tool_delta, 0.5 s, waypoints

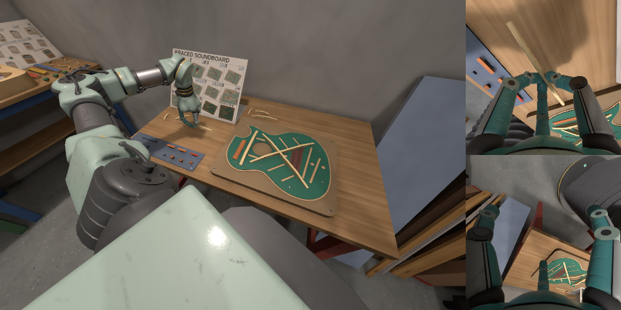R 430 310 -71, 0 100 0, -91 0 42, 142, tips 0 -82 147, 71 41 147, -71 41 147. L -180 456 567, 0 100 0, 35 0 94, 5, tips 0 13 147, 8 -6 145, -6 -6 146. Base. Head 45 50. Camera 530, 0 77 64, 100 0 0

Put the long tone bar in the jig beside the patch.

R500499500500500500500i500500500m500500500 L340499489503500449495t500492496i495504497m505505496 B500500500
